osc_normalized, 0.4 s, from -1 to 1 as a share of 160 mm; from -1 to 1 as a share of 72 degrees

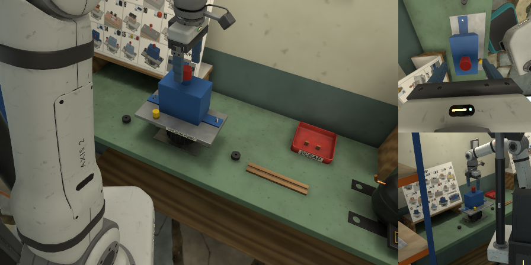R 253 412 244, 0 0 -100, -49 -87 0, 85. Base. Camera 206 -188 648, 11 68 -72, 99 -8 8

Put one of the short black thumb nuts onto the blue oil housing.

[-0.181, 0.050, 0.133, 0.000, 0.000, 0.000, -0.22, 0.000, 0.000, 0.000]
